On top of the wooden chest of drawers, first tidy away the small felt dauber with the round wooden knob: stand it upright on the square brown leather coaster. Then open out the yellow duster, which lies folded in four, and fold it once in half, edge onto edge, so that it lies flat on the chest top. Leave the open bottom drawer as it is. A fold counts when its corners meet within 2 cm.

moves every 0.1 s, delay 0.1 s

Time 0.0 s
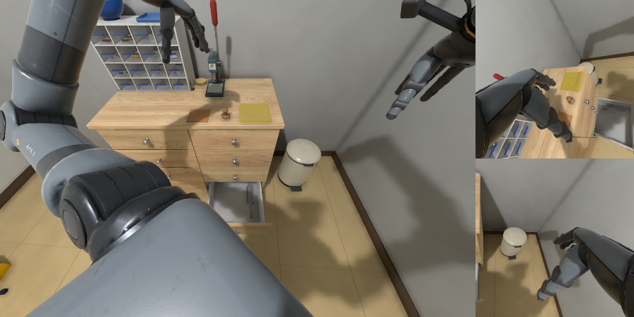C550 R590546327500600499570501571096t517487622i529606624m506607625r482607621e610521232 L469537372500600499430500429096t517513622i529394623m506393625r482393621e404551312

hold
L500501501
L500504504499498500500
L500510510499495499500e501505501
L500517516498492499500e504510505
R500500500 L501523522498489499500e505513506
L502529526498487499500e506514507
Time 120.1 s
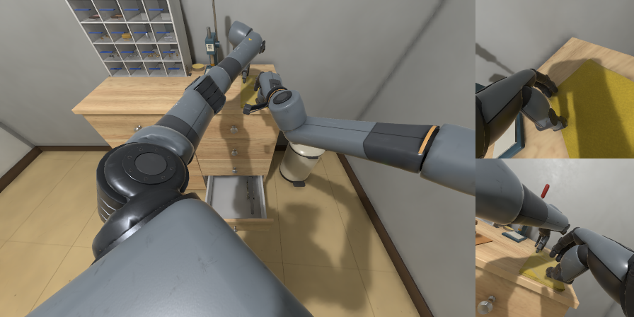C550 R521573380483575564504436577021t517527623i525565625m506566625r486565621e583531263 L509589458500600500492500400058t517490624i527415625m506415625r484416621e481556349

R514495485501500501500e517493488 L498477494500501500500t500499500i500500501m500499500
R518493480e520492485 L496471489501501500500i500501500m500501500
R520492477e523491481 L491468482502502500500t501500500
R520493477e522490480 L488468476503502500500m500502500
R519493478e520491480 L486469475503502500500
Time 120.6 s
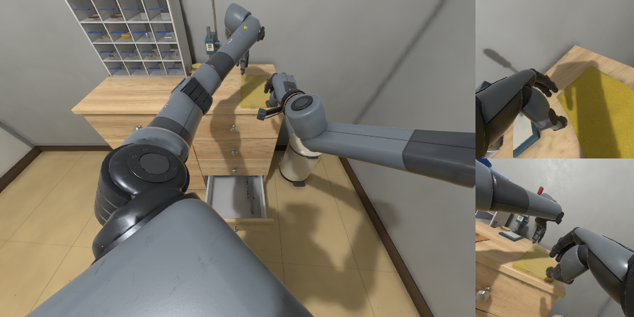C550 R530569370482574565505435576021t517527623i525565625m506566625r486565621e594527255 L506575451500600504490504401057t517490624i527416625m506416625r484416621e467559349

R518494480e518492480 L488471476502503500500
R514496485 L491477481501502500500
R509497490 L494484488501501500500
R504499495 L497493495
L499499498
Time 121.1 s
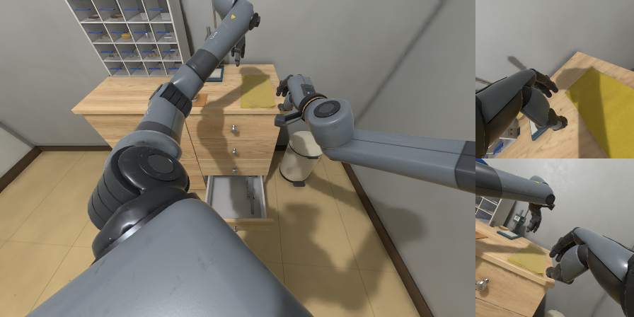C550 R537567363482574565505435576021t517527623i525565625m506566625r486565621e601525248 L502564442500600507487507401057t517490624i527416625m506416625r484416621e457561347

hold
L500499500
L500499499
L499498492501500499500
L498495483503501499500
R500499500 L497492471504501499500
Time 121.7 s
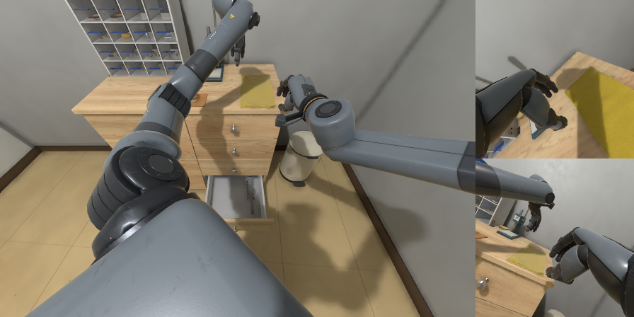C550 R537567363482574564505435576021t517527623i525565625m506566625r486565621e601525247 L502563439501600509486509401057t517490624i527416625m506416625r484416621e453563346

L496490462505500499500
L496490458506500499500
L496489456506501499500
L496489455506501499500
L496489456506501499500e479511486
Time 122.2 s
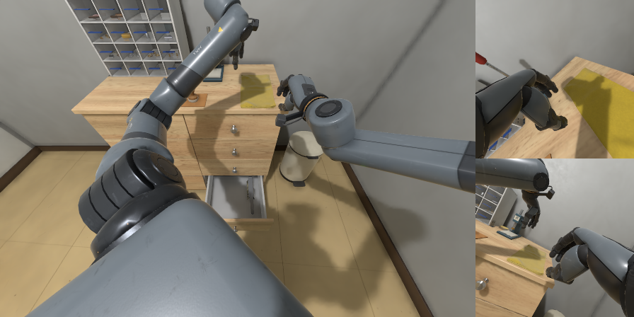C550 R537567363482574564505435576021t517527623i525565625m506566625r486565621e601525247 L501558419503598520485520403057t517490624i527416625m506416625r484416621e438571338

L496490458506501499500
L497490461505501499500
L498493470503501499500
L499496480502500499500
L499498490
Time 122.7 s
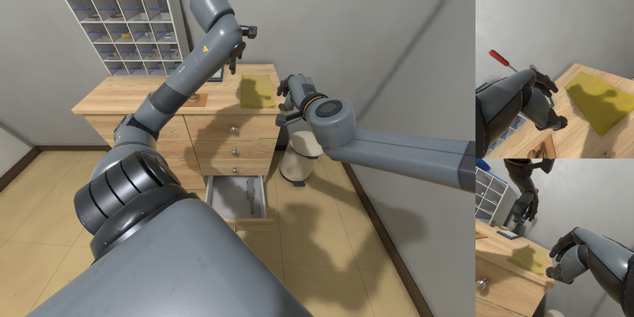C550 R537567363482574564505435576021t517527623i525565625m506566625r486565621e601524248 L500553399506595531484531406057t517490624i527416625m506416625r484416621e432576333

hold
hold
hold
hold
hold
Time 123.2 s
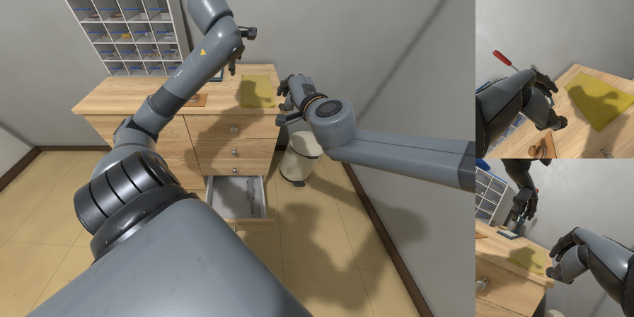C550 R537567363482574564505435576021t517527623i525565625m506566625r486565621e601524247 L500553398506595530484531406057t517490624i527416625m506416625r484416621e432576333

hold
hold
hold
hold
hold
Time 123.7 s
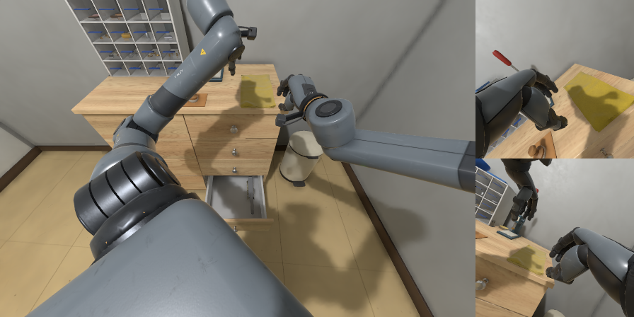C550 R537567363482574564505435576021t517527623i525565625m506566625r486565621e601524248 L500553398506595530484531406057t517490624i527416625m506416625r484416621e432576333

done
